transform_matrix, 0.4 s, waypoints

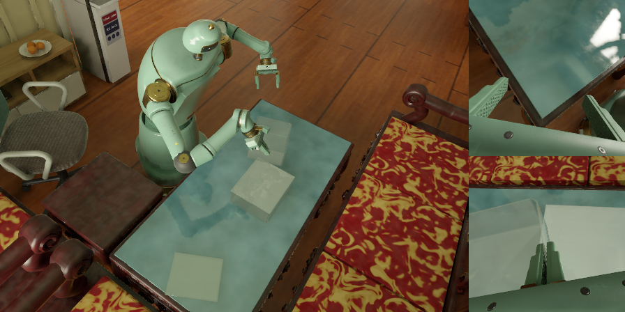R 660 -80 213, 61 20 -76, 31 -95 0, 3. L 390 432 116, 49 -50 -71, -71 -70 0, 110. Camera 996 -1026 1354, -30 56 -77, 83 55 8
right matrix: 0.724 0.314 0.614 0.660 0.242 -0.949 0.200 -0.080 0.645 0.004 -0.764 0.213; gripper: 0.003
left matrix: 0.500 -0.711 0.495 0.390 -0.505 -0.704 -0.500 0.432 0.703 0.000 -0.711 0.116; gripper: 0.110

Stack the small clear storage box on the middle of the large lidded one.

right matrix: 0.761 0.079 0.644 0.697 0.059 -0.997 0.052 -0.215 0.646 -0.002 -0.764 0.210; gripper: 0.000
